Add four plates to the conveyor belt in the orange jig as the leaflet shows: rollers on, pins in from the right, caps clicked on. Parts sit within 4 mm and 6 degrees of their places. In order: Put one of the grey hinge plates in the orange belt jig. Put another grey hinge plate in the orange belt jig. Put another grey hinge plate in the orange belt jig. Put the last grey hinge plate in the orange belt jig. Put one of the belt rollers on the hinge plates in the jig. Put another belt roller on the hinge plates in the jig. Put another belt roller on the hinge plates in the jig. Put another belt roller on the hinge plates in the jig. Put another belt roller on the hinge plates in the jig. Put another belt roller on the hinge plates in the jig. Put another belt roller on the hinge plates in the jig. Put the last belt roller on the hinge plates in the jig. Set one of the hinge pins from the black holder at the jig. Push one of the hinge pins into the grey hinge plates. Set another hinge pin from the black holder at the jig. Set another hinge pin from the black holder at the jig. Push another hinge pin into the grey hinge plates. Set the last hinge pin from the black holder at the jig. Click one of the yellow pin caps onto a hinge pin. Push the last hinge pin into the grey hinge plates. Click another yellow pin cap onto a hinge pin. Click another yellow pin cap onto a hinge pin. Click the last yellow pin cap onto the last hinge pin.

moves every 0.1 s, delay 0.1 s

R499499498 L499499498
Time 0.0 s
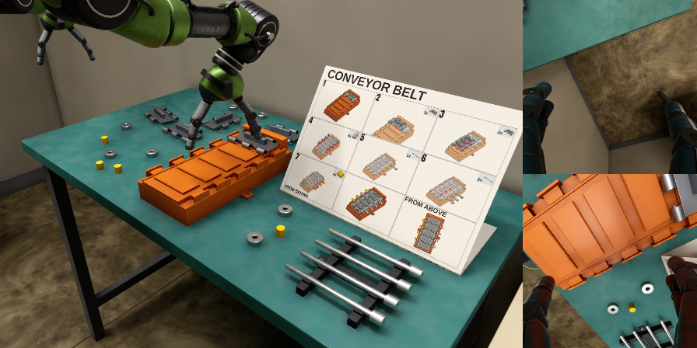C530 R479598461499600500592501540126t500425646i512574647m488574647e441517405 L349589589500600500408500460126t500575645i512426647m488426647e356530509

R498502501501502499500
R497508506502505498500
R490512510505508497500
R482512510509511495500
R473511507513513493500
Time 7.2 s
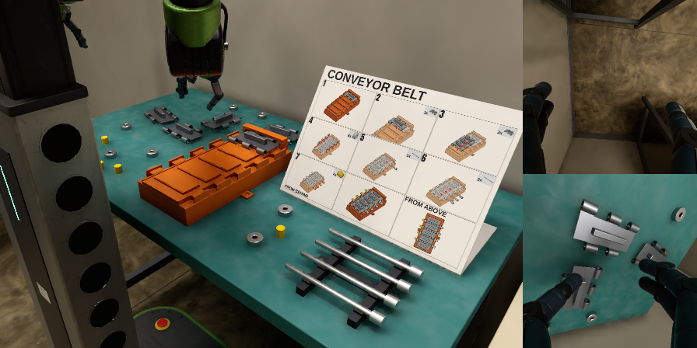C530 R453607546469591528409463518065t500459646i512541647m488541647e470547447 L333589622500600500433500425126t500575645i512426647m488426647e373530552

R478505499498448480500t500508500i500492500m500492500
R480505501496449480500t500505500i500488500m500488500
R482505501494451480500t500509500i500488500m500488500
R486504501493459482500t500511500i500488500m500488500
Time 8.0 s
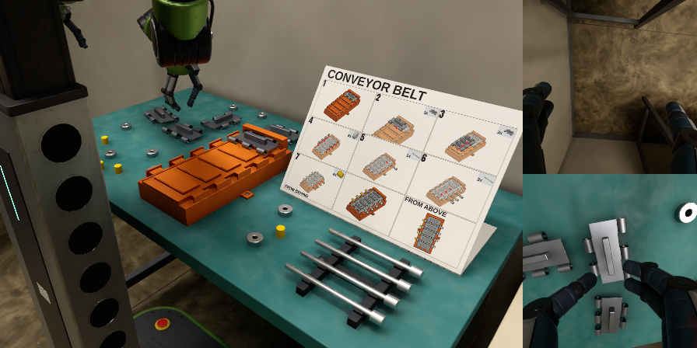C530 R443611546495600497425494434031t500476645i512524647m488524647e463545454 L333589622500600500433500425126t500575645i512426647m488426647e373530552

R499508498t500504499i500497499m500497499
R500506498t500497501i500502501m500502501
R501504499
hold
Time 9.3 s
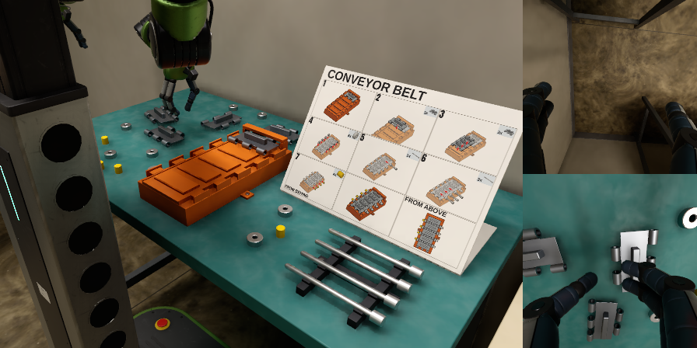C530 R441613545495600499428496431027t500477645i512521647m488521647e462545453 L333589622500600500433500425126t500575645i512426647m488426647e373530552

R468490486499502499500
R472493490497502498500
R481499495496502498500
R491505498
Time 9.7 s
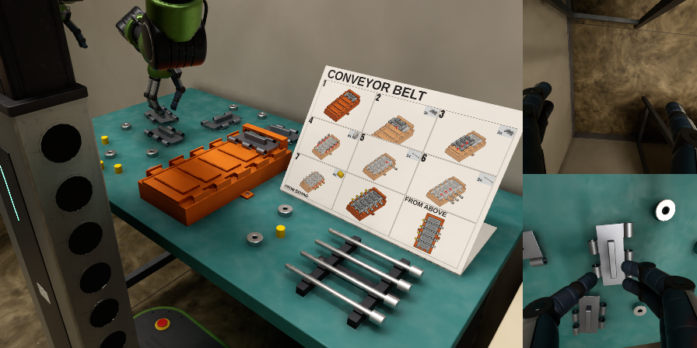C530 R432611541496600499427496432028t500477645i512521647m488521647e460545452 L333589622500600500433500425126t500575645i512426647m488426647e373530552

R497507499
R500506499
R500504499
R500503498
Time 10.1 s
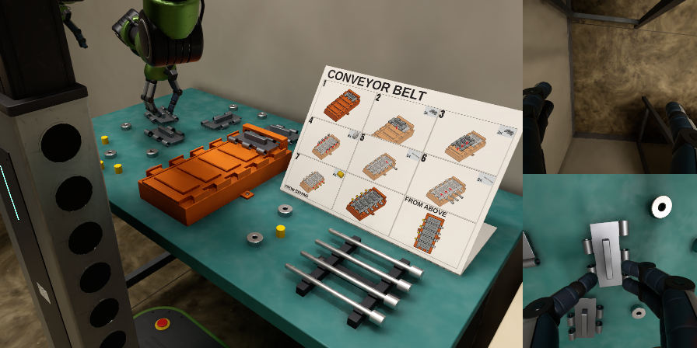C530 R430613541497600496426495433028t500477645i512521647m488521647e458544454 L333589622500600500433500426126t500575645i512426647m488426647e373530552

hold
hold
R500500499
hold
hold
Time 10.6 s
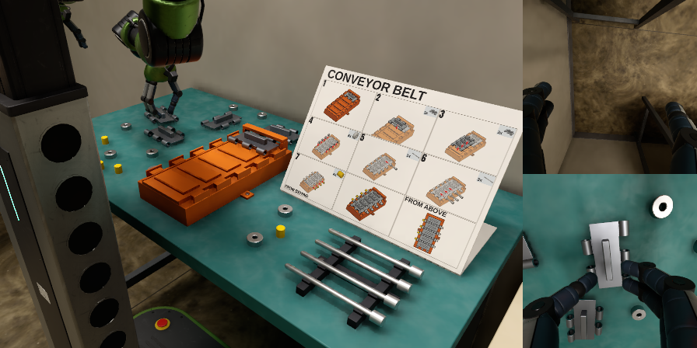C530 R430614541497600496426495433028t500477645i512521647m488521647e458544454 L333589622500600500433500425126t500575645i512426647m488426647e373530552

hold
R500506499
R500515499
R500524499
R500529499
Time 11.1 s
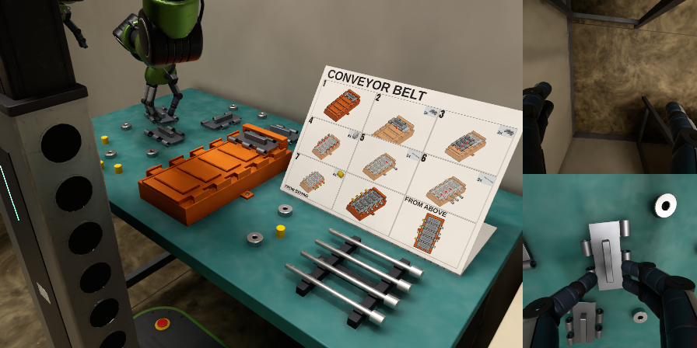C530 R430617541497600496426495433028t500477645i512521647m488521647e458544454 L333589622500600500433500425126t500575645i512426647m488426647e373530552

R500527499
R500521499
R500515499
R500510499t500503500i500495500m500495500
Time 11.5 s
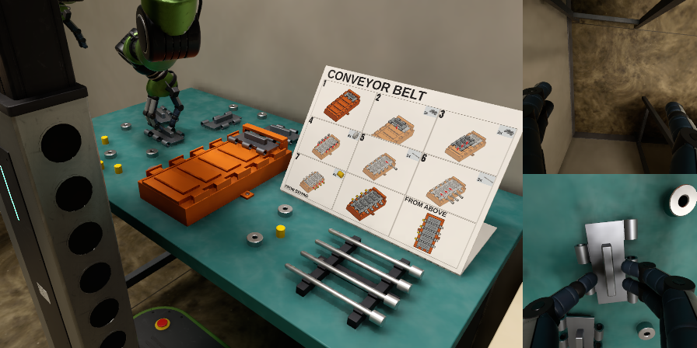C530 R430625541497600496426495433028t500477645i512521647m488521647e457543457 L333589622500600500433500425126t500575645i512426647m488426647e373530552

R500506499t500504500
R500503499t500504500i500495500m500495500
Rt500504500i500494500m500494500
Rt500504500i500495500m500495500
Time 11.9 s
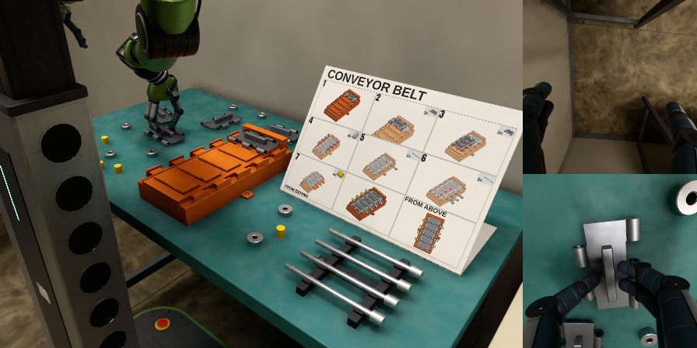C530 R430628541497600496426495433019t500481645i512517647m488517647e456542458 L333589622500600500433500425126t500575645i512426647m488426647e373530552

Rt500504501i500494500m500494500
Rt500504501i500494500m500494500
Rt500505500i500499499m500499499
hold
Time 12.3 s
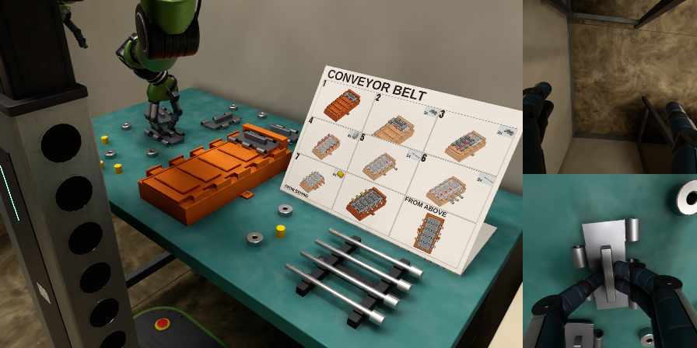C530 R430628541497600496426495433010t500485646i512512647m488512647e456542458 L333589622500600500433500425126t500575645i512426647m488426647e373530552

Rt500509496i500493497m500493497
Rt500516492i500485494m500485494
R500495498t500521489i500480492m500480492
R500487498
R504477494501499500500i500482492m500482492
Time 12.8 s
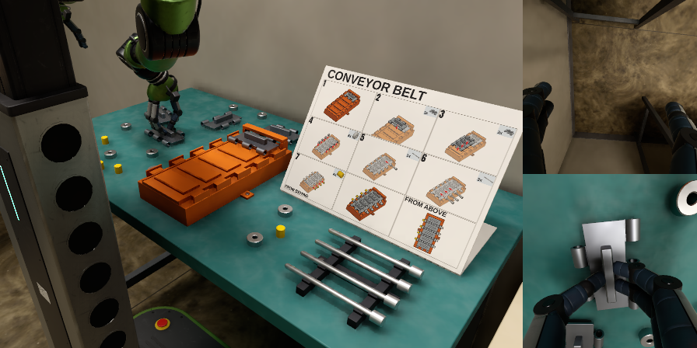C530 R430627541497600496426495433006t500487645i512511646m488511646e456542458 L333589622500600500433500426126t500575645i512426647m488426647e373530552

R509470487502499501500
R520466474502498501500
R533465458
R544466446500498500500
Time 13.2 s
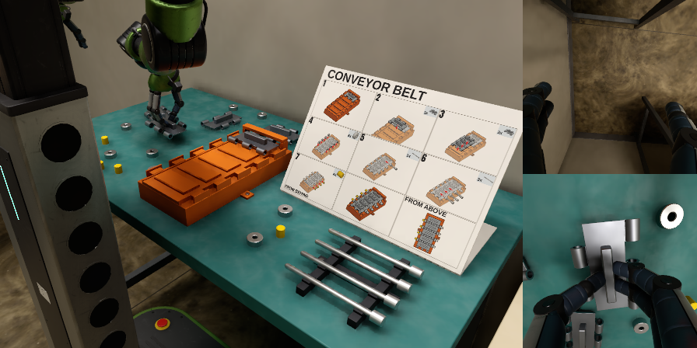C530 R434618537496600498427496431006t500487645i512510647m488510646e460545450 L333589622500600500433500425126t500575645i512426647m488426647e373530552

R550468441498498499500
R553470440498498499500
R553472441498498499500
R555476441498498499500
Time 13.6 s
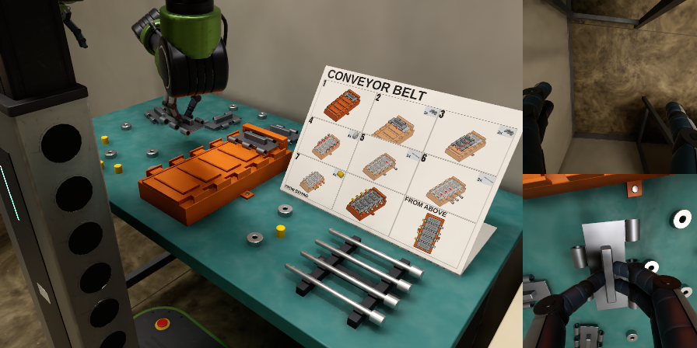C530 R450608518496600497429495430006t500487645i512510647m488510646e471550429 L333589622500600500433500425126t500575645i512426647m488426647e373530552

R558481442498497499500
R561488445499497499500
R562496450500497500500
R558502459501498500500
